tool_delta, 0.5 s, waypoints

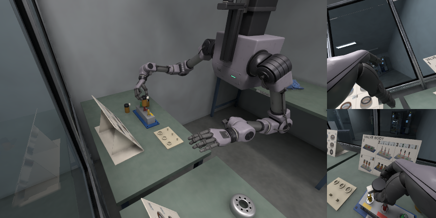R -147 584 1063, 36 83 -42, -76 0 -65, 34, tips 14 21 124, 22 69 125, 5 69 125, -12 43 56, -28 40 51. L 143 506 510, -81 58 -7, 50 75 43, 96, tips 15 12 123, 26 -105 124, 5 -106 125, -16 -106 122, -40 -102 103. Base. Camera 786, 0 54 84, 100 0 0

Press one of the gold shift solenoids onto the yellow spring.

R530498521533499449486t504529492i499486496m500486495r500500500l500499500 L500500500500500500500 B500500500
